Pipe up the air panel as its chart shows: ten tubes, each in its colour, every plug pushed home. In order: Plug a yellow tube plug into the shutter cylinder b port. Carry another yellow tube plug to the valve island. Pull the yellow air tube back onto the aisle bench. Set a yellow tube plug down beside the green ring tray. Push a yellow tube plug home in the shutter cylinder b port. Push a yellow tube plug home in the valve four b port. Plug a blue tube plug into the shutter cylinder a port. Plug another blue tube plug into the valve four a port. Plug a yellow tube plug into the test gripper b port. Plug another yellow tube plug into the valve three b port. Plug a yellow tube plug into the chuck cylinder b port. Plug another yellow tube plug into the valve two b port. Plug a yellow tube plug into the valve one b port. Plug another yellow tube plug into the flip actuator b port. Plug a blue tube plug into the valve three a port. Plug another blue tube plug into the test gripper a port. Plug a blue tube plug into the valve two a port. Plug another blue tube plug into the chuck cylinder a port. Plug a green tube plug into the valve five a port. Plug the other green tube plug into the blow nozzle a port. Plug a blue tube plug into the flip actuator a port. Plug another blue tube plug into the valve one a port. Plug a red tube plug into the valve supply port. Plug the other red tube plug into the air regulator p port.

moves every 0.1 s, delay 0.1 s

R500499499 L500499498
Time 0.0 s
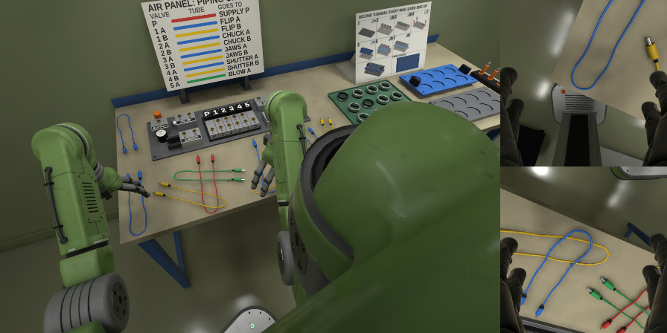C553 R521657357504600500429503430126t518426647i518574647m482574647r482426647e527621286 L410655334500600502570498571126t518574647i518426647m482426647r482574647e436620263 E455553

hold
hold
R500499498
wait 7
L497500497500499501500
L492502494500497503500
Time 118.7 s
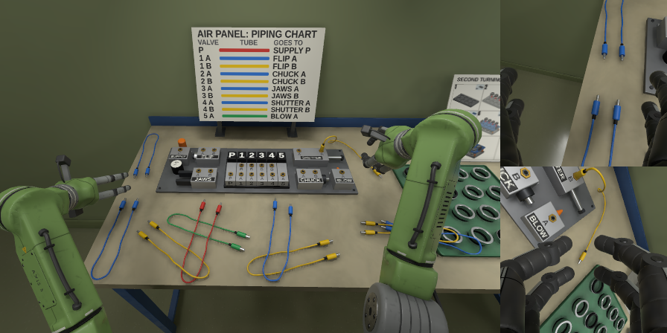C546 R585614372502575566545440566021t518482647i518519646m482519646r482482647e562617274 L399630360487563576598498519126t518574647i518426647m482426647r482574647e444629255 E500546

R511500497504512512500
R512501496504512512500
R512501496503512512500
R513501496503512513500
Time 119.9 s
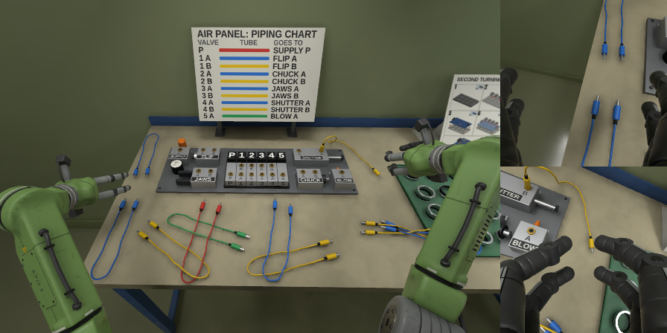C546 R602616370498566575594476524021t518482647i518519646m482519646r482482647e567618268 L399630360487563576598498519126t518574647i518426647m482426647r482574647e444629255 E500546

R516504497502511514500
R515503498502510513500
R514503498502509511500
R511502498501507509500
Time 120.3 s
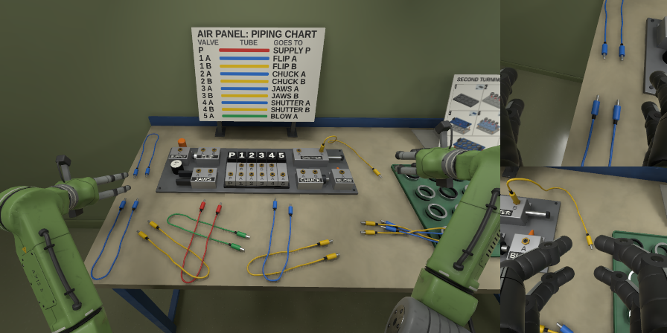C546 R608618369497563577599494508021t518482647i518519646m482519646r482482647e569617267 L399630360487563576598498519126t518574647i518426647m482426647r482574647e444629255 E500546

R507502499501505507500
hold
R501500499
hold
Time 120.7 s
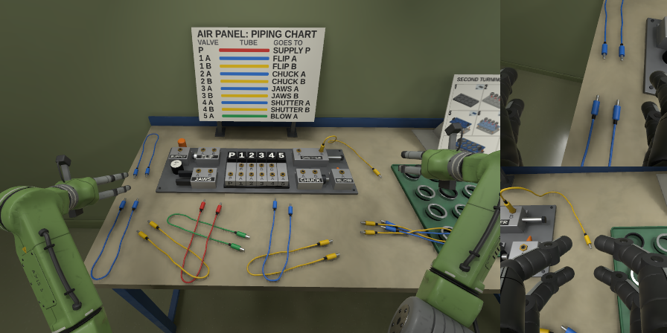C546 R611619369497562578600502502021t518482647i518519646m482519646r482482647e570617267 L399630360487563576598498519126t518574647i518426647m482426647r482574647e444629255 E500546

hold
hold
hold
R499500499
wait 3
B504500500
B514500500
B528501500
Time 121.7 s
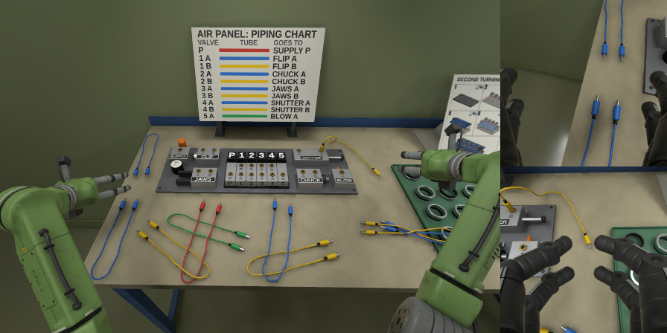C545 R611619369497562578600502502021t518482647i518519646m482519646r482482647e570617267 L399630360487563576598498519126t518574647i518426647m482426647r482574647e444629255 E500546

B538501500
B540501500
B535501500
B523501500
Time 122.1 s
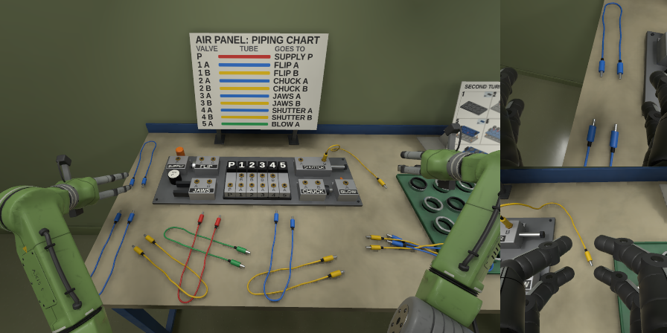C546 R611619369497562578600502502021t518482647i518519646m482519646r482482647e570617267 L399630360487563576598498519126t518574647i518426647m482426647r482574647e444629255 E500546

hold
hold
hold
hold
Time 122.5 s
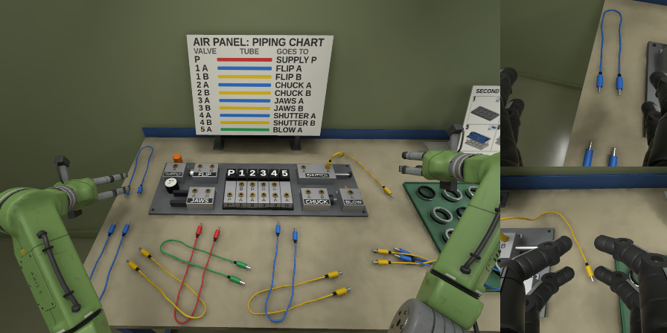C546 R611619368497562578600502502021t518482647i518519646m482519646r482482647e570617265 L399630358487563576598498519126t518574647i518426647m482426647r482574647e444629252 E500546

hold
hold
hold
hold
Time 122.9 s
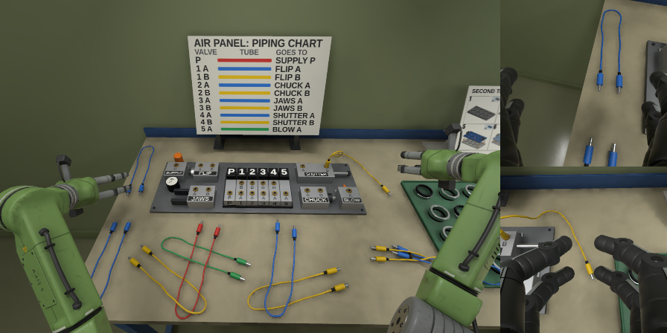C546 R611619369497562578600502502021t518482647i518519646m482519646r482482647e570617267 L399630360487563576598498519126t518574647i518426647m482426647r482574647e444629255 E500546

hold
hold
R499500500499498498500
R498502502498495495500
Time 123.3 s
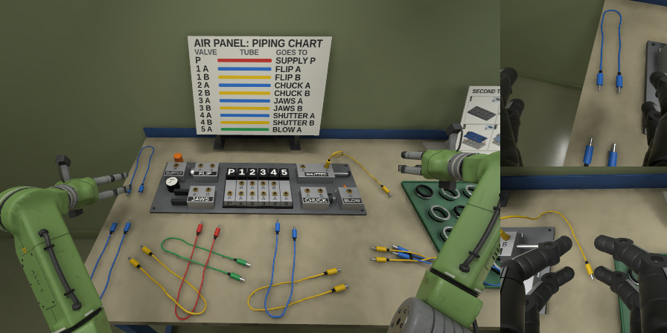C545 R611619369497562578600502502021t518482647i518519646m482519646r482482647e570617267 L399630360487563576598498519126t518574647i518426647m482426647r482574647e444629255 E500546

R498502501497493491500
R498502500496491489500
R497502500496489488500
R497502500496488488500
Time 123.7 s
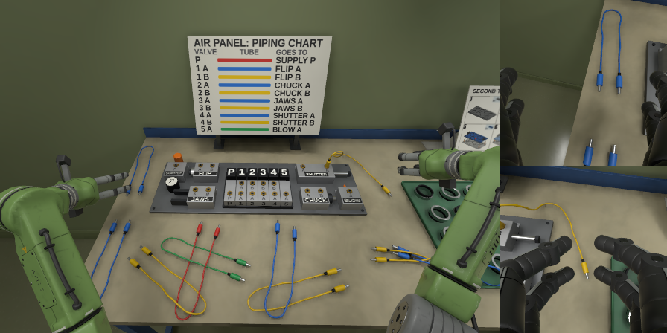C546 R610620369497566575599491512021t518482647i518519646m482519646r482482647e570616268 L399630360487563576598498519126t518574647i518426647m482426647r482574647e444629254 E500546

R497503500495488488500
R497504501495488488500
R498504501495488488500
R498503500495488489500
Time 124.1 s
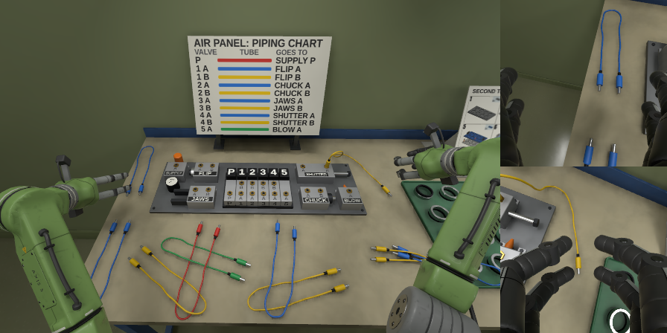C546 R609622370496571570592475530021t518482647i518519646m482519646r482482647e571616271 L399630360487563576598498519126t518574647i518426647m482426647r482574647e444629255 E500546

R498502500496487489500
R498503500496487489500
R498504501495487489500
R498504501495487489500
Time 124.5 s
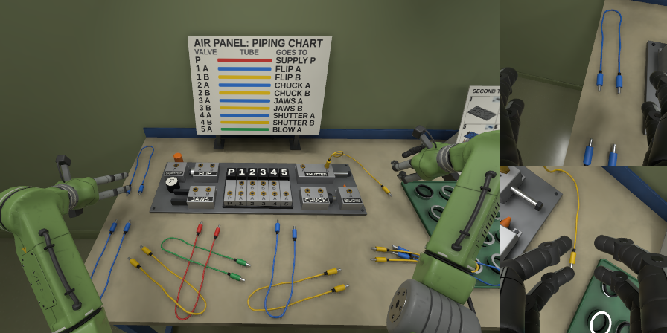C546 R608624370496576564580464548021t518482647i518519646m482519646r482482647e572615274 L399630360487563576598498519126t518574647i518426647m482426647r482574647e444629255 E500546

R499503501495486490500
R499504501496486490500
R499504500496486490500
R499504500495486490500
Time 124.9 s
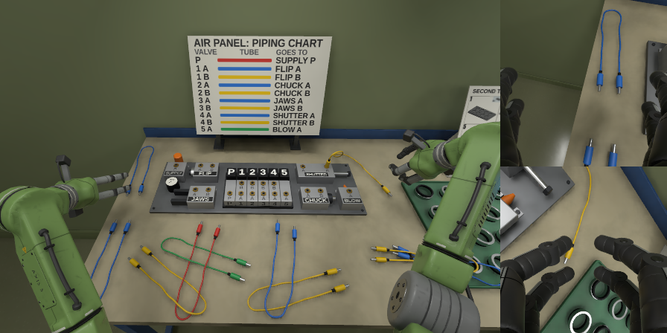C546 R607626371496581558562457565021t518482647i518519646m482519646r482482647e573614277 L399630360487563576598498519126t518574647i518426647m482426647r482574647e444629254 E500546

R499503500495486491500
R499504500495486491500
R499504501496486491500
R499504501496486491500
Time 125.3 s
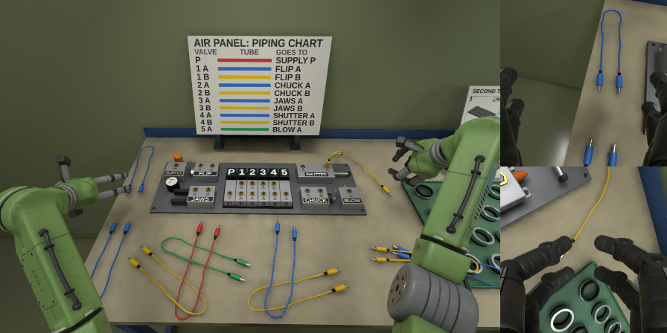C546 R607628371496586551541455579021t518482647i518519646m482519646r482482647e573613280 L399630360487563576598498519126t518574647i518426647m482426647r482574647e444629254 E500546

R499504500495485491500
R500504500495485492500
R500504500496485492500
R500504501496485492500
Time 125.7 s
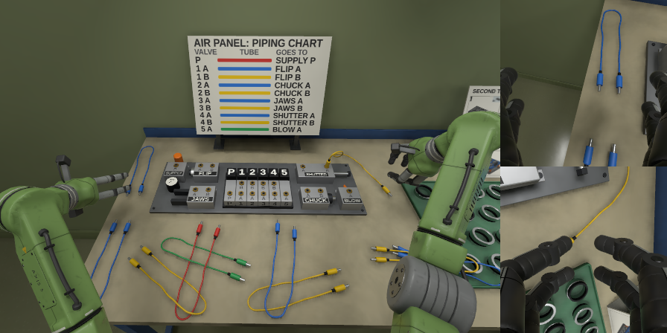C546 R606630371497590544517457588021t518482647i518519646m482519646r482482647e574612283 L399630359487563576598498519126t518574647i518426647m482426647r482574647e444629254 E500546

R500504501495485493500
R499505500495485493500
R499504500496484493500
R499504500496484493500
